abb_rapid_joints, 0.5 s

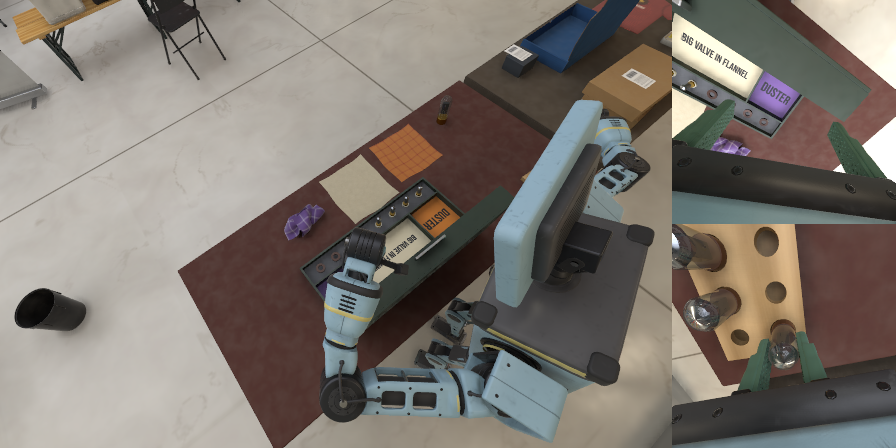R joints 132 123 -120 55 -100 77 -133, 3 -826 865, 0 -1 -100, 94 -34 0, 29. L joints 109 37 -65 110 105 -115 77, 397 170 1201, 0 0 -100, 0 100 0, 110. Torso joints 491. Base. Camera 265 395 2036, 31 -34 -89, -84 -54 -9
T_ROB_R: MoveAbsJ [131.9,122.9,-119.5,55.3,-99.5,77.0,-132.7], vmax, fine, tool0;
T_ROB_R: g_MoveTo 29.0;
T_ROB_L: MoveAbsJ [109.2,37.2,-64.7,109.6,104.6,-115.0,76.8], vmax, fine, tool0;
T_ROB_L: g_MoveTo 110.0;
Set_torso [491.2];
Set_base [0.0,0.0,0.0];

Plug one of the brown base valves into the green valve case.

T_ROB_R: MoveAbsJ [121.8,123.9,-104.4,63.3,-99.5,85.9,-130.4], vmax, fine, tool0;
T_ROB_R: g_MoveTo 24.2;
T_ROB_L: MoveAbsJ [109.1,37.2,-64.8,109.6,104.6,-115.0,76.7], vmax, fine, tool0;
Set_base [-0.1,0.0,0.0];
